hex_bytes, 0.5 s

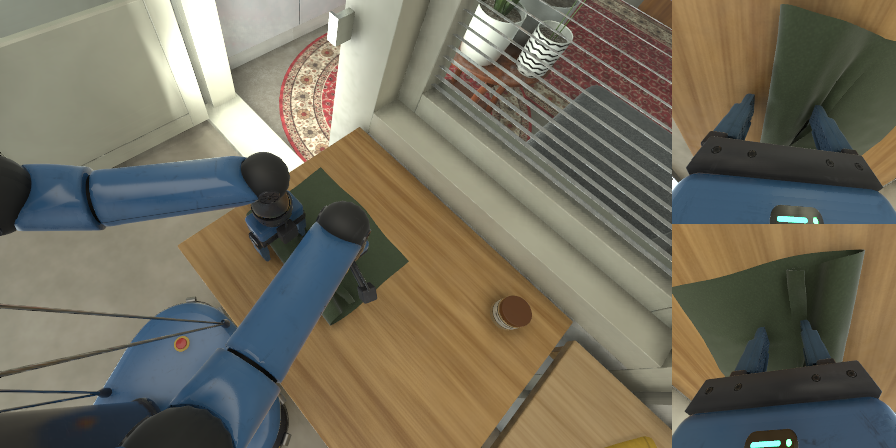R 67 657 218, 7 100 6, -76 9 -64, 46. L -50 655 274, 7 100 -3, 75 -3 65, 79. Base. Camera 679, 9 90 43, 100 -9 0

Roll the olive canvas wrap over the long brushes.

80080080080080080083C80A7FE7FE81480D7F8349800800800
